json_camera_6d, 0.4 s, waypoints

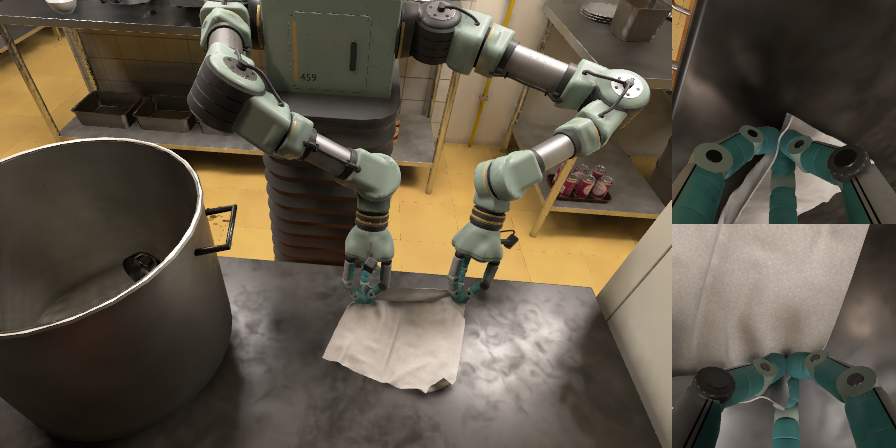R 57 140 814, -5 92 38, -83 -25 49, 1, tips 0 -6 147, 8 6 147, -7 7 147. L 247 139 822, -20 92 34, 82 34 -47, 0, tips 0 4 148, 8 -6 148, -5 -4 149. Camera 693, 3 -72 -70
{"right": {"position": [0.057, 0.140, 0.814], "rotation": [-0.554, 0.293, -0.779, -0.831, -0.254, 0.495], "gripper": 0.001, "thumb": [0.000, -0.006, 0.147], "index": [0.008, 0.006, 0.147], "middle": [-0.007, 0.007, 0.147]}, "left": {"position": [0.247, 0.139, 0.822], "rotation": [0.544, -0.182, 0.819, 0.815, 0.344, -0.466], "gripper": 0.000, "thumb": [0.000, 0.004, 0.148], "index": [0.008, -0.006, 0.148], "middle": [-0.005, -0.004, 0.149]}}

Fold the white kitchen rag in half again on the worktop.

{"right": {"position": [0.057, 0.133, 0.828], "rotation": [-0.556, 0.316, -0.769, -0.829, -0.268, 0.491], "gripper": 0.044, "thumb": [0.000, 0.026, 0.124], "index": [-0.028, -0.017, 0.112], "middle": [0.027, -0.016, 0.113]}, "left": {"position": [0.249, 0.132, 0.838], "rotation": [0.544, -0.195, 0.816, 0.815, 0.353, -0.459], "gripper": 0.053, "thumb": [0.000, -0.029, 0.123], "index": [-0.031, 0.018, 0.110], "middle": [0.035, 0.020, 0.107]}}
